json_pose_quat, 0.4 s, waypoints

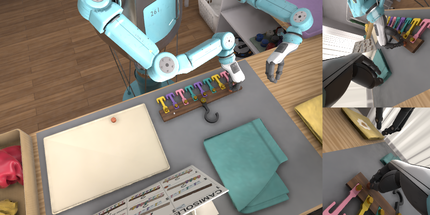R 502 35 45, 0 0 -100, 95 -31 0, 0, tips 15 41 125, 24 53 126, 6 52 126. L 634 96 147, 44 -26 -86, 34 93 -10, 10, tips 15 -34 124, 21 -59 125, 4 -59 125. Base. Camera 651 -587 880, -34 35 -87, 77 63 -5
{"right": {"position": [0.502, 0.035, 0.045], "rotation": [0.001, 0.810, 0.587, -0.001], "gripper": 0.000, "thumb": [0.015, 0.041, 0.125], "index": [0.024, 0.053, 0.126], "middle": [0.006, 0.052, 0.126]}, "left": {"position": [0.634, 0.096, 0.147], "rotation": [0.246, 0.154, 0.952, -0.095], "gripper": 0.010, "thumb": [0.015, -0.034, 0.124], "index": [0.021, -0.059, 0.125], "middle": [0.004, -0.059, 0.125]}, "base": [0.000, 0.000, 0.000]}

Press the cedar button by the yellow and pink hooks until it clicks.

{"right": {"position": [0.503, 0.035, 0.035], "thumb": [0.017, 0.062, 0.116], "index": [0.021, 0.042, 0.121], "middle": [0.006, 0.042, 0.121]}}
